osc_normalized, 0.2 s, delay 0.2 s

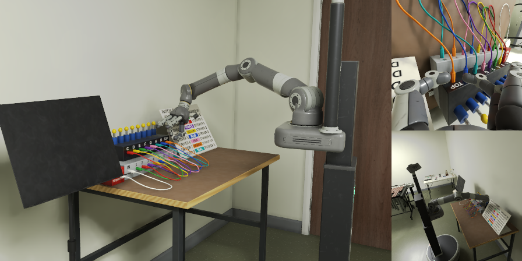R 754 -133 136, 9 56 -82, 12 81 57, 25, tips 0 -25 157, 30 118 163, 0 23 160, -30 115 165. Base. Camera -202 1986 545, 36 -92 -16, -93 -37 1

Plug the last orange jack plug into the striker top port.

[-0.215, 0.124, 0.163, -0.139, 0.023, -0.005, 0.34, 0.000, -0.010, 0.007, 0.000, 0.000, 0.000, 0.000, 0.008, 0.011, 0.000, 0.007, -0.004, 0.000, 0.000, 0.000]
